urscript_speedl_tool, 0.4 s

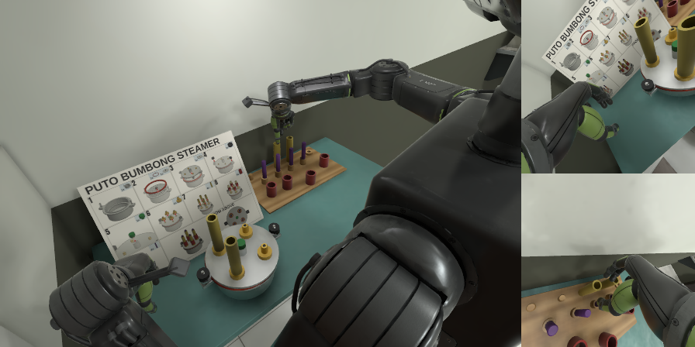R 38 494 844, 0 100 0, 13 0 99, 42, tips 15 18 124, 23 75 126, 6 76 125, -10 40 66, -22 39 60. L -246 498 260, 0 100 0, 35 0 -94, 41, tips 15 -19 124, 23 -75 125, 6 -75 125, -10 -40 66, -22 -39 60. Base. Camera 1470, -4 62 78, 100 6 0

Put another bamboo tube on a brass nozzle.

speedl(in_tool([0.009, 0.015, 0.031, 0.00, 0.00, 0.00]), a=5) # right
rq_move(141) # right
set_thumb([0.000, 0.000, 0.000]) # right
set_index([0.000, 0.000, 0.000]) # right
set_middle([0.000, 0.000, 0.000]) # right
set_ring([0.000, 0.000, 0.000]) # right
set_little([0.000, 0.000, 0.000]) # right
speedl(in_tool([0.000, 0.000, 0.000, 0.00, 0.00, 0.00]), a=5) # left
rq_move(147) # left
set_thumb([0.000, 0.000, 0.000]) # left
set_index([0.000, 0.000, 0.000]) # left
set_middle([0.000, 0.000, 0.000]) # left
set_ring([0.000, 0.000, 0.000]) # left
set_little([0.000, 0.000, 0.000]) # left
set_base([0.000, 0.000, 0.000])
